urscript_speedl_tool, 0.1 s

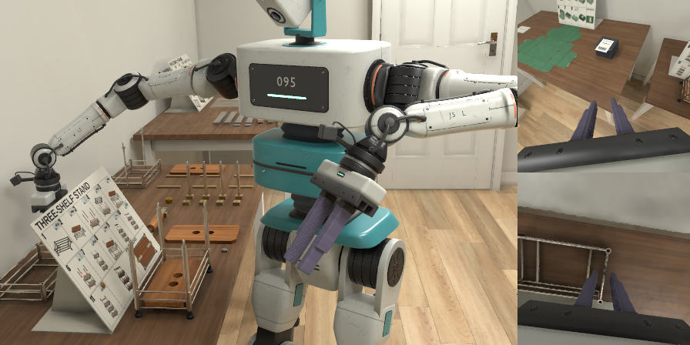R -601 675 1500, 0 100 0, 10 0 99, 30. L 50 425 843, -57 77 -29, -45 0 89, 32. Base. Camera 729, -1 31 95, 100 4 0

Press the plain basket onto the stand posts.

speedl(in_tool([-0.001, -0.002, 0.054, 0.00, 0.00, 0.00]), a=5) # right
rq_move(196) # right
speedl(in_tool([0.000, 0.000, 0.000, 0.00, 0.00, 0.00]), a=5) # left
rq_move(190) # left
set_base([0.000, 0.000, 0.00])
